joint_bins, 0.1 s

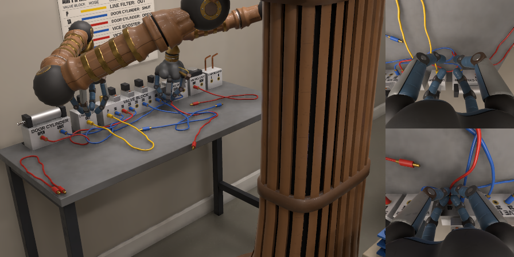R joints 37 72 -101 93 61 -74 15, 745 -138 52, 20 1 -98, 69 71 14, 7, tips 0 -12 180, 16 1 179, 2 14 175, -13 -1 175. L joints 60 66 -88 109 65 -98 1, 650 306 148, 5 0 -100, -71 70 -3, 33, tips 0 26 179, 26 0 179, 0 -27 179, -27 0 179. Torso joints 385. Base. Camera -835 1109 766, 69 -60 -40, -67 -74 -4

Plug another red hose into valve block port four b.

129 128 128 130 128 127 129 42 128 121 130 130 128 128 128 130 128 127 128 129 128 128 128 128 128 128 128 43 128 128 128 128 128 128 128 128 128 128 128 128 128 128 128 128
